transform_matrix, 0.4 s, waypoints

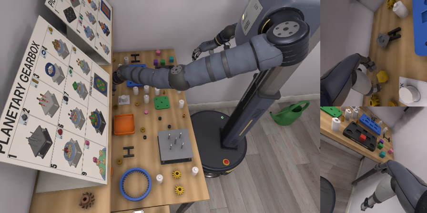R 200 -221 854, 0 0 -100, 100 1 0, 96, tips 15 -12 123, 21 106 124, 4 106 125, -13 107 122, -28 104 102. L 720 99 849, 23 30 -93, -80 60 0, 41, tips 15 -19 125, 23 -74 125, 6 -75 125, -10 -41 66, -21 -39 59. Base. Camera 399 740 1710, 3 -56 -83, -99 -10 3
right matrix: -0.007 1.000 -0.005 0.200 1.000 0.007 0.000 -0.221 0.000 -0.005 -1.000 0.854; gripper: 0.096; thumb: 0.015 -0.012 0.123; index: 0.021 0.106 0.124; middle: 0.004 0.106 0.125; ring: -0.013 0.107 0.122; little: -0.028 0.104 0.102
left matrix: -0.561 -0.796 0.226 0.720 -0.739 0.605 0.297 0.099 -0.373 0.000 -0.928 0.849; gripper: 0.041; thumb: 0.015 -0.019 0.125; index: 0.023 -0.074 0.125; middle: 0.006 -0.075 0.125; ring: -0.010 -0.041 0.066; little: -0.021 -0.039 0.059
base: 0.000 0.000 0.000

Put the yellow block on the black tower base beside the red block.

right matrix: -0.007 1.000 -0.005 0.201 1.000 0.007 0.000 -0.221 0.000 -0.005 -1.000 0.854
left matrix: -0.581 -0.779 0.233 0.722 -0.723 0.626 0.290 0.097 -0.372 0.000 -0.928 0.828; gripper: 0.023; thumb: 0.015 -0.029 0.125; index: 0.023 -0.066 0.125; middle: 0.006 -0.066 0.125; ring: -0.010 -0.041 0.065
